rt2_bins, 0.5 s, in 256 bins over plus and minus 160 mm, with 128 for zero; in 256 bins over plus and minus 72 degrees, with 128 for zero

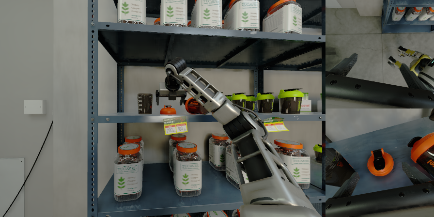R 436 -519 1351, 58 -61 -54, -72 -69 0, 110. L 369 232 1330, 21 -29 -93, -86 -51 -4, 110. Camera 98 -68 1320, 65 -76 0, -76 -65 0

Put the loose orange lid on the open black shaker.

0 141 114 115 128 128 128 0 128 128 128 128 128 128 0
